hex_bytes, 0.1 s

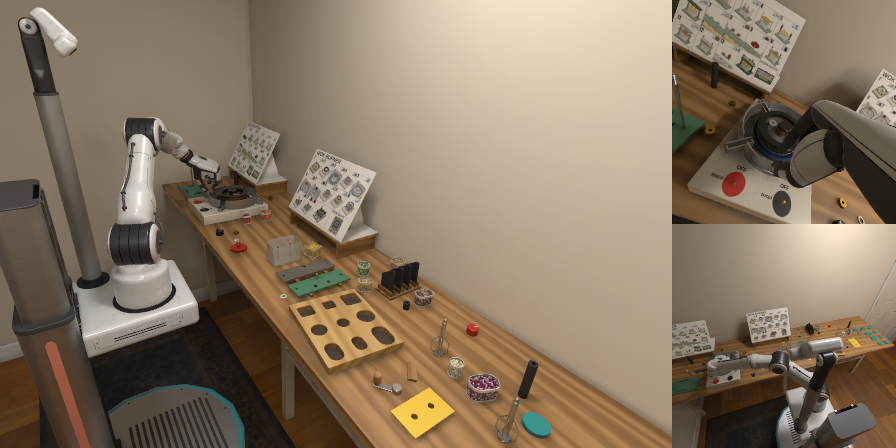R -575 610 1704, -1 98 18, 85 -9 52, 6, tips 22 47 177, 22 86 178, 9 61 105, -14 57 93, -30 56 84. Base. Camera 748, 2 41 91, 100 -5 0

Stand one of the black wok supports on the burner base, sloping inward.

7F780A7DA800800800F55800800800800800800800800800800800800800800800800800800
